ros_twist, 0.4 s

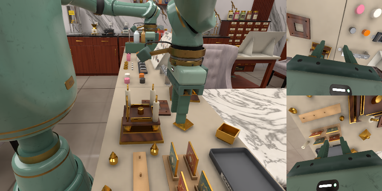R 432 -125 184, 0 0 -100, 0 100 0, 36. L 419 418 201, 0 0 -100, 7 100 0, 59. Base. Camera 325 -437 386, 7 89 -44, 100 -7 2

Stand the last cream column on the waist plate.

right_twist: {linear: {x: 0.047, y: -0.189, z: -0.052}, angular: {x: 0.00, y: 0.00, z: 0.00}}
right_gripper: {position: 0.036}
left_twist: {linear: {x: 0.000, y: 0.000, z: 0.000}, angular: {x: 0.00, y: 0.00, z: 0.00}}
left_gripper: {position: 0.059}
cmd_vel: {linear: {x: 0.000, y: 0.000}, angular: {z: 0.000}}
